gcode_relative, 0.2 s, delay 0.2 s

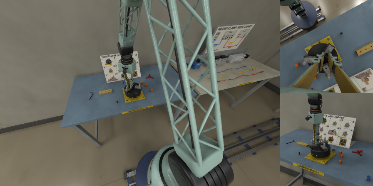R 696 118 147, 0 0 -100, 57 82 0, 19. Camera 56 190 745, 65 -17 -74, -26 -97 0

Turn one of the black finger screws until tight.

G91 G1 X0.2 Y0.7 Z-0.3 A0.0 B0.0 C5.3 S19.2
